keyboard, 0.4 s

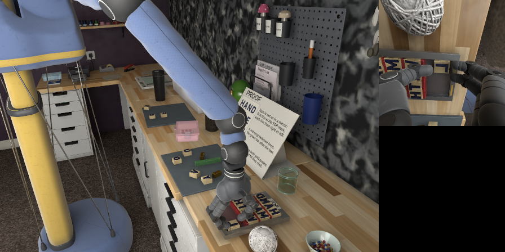R 115 685 746, 0 100 -1, -95 0 -32, 37, tips 0 -30 159, 15 29 161, -15 29 160. Base. Camera 1460, -2 41 91, 100 4 0

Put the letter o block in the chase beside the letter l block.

> a21 r39 w42 z4 thumb 0 -2 0 index 0 2 0 middle 0 2 0
